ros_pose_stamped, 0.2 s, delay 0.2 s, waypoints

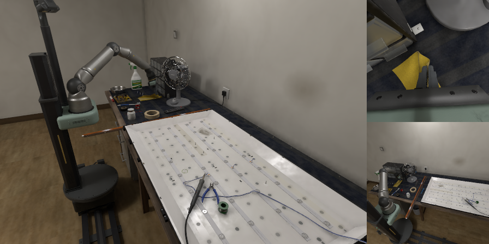R 661 241 54, 22 -9 -97, -39 -92 0, 2. Base. Camera 100 -1556 677, 38 82 -44, 91 -42 0
pose: {position: {x: 0.6614, y: 0.2405, z: 0.0544}, orientation: {x: 0.973, y: -0.197, z: 0.118, w: 0.023}}
gripper: {position: 0.0021}
base: {forward: 0.0000, left: 0.0000, turn_left: 0.000}

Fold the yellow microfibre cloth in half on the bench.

pose: {position: {x: 0.6732, y: 0.2901, z: 0.0544}, orientation: {x: 0.986, y: -0.052, z: 0.161, w: 0.009}}
gripper: {position: 0.0000}
